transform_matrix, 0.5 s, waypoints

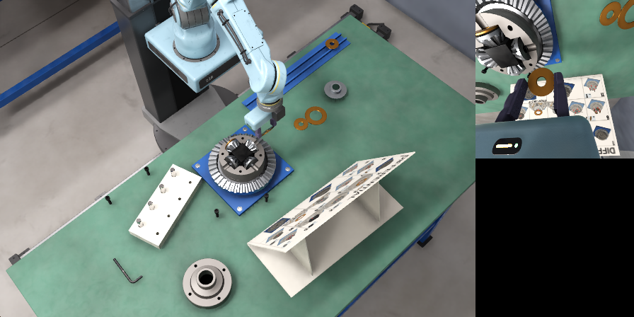R 578 -125 172, 9 0 -100, 0 100 0, 45. Base. Camera 1175 -712 1453, -39 30 -87, 66 75 -4
matrix: -0.996 -0.004 0.094 0.578 -0.003 1.000 0.004 -0.125 -0.094 0.004 -0.996 0.172; gripper: 0.045
base: 0.000 0.000 0.000

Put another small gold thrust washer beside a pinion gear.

matrix: -0.944 0.002 0.330 0.603 0.003 1.000 0.003 -0.188 -0.330 0.003 -0.944 0.172; gripper: 0.039
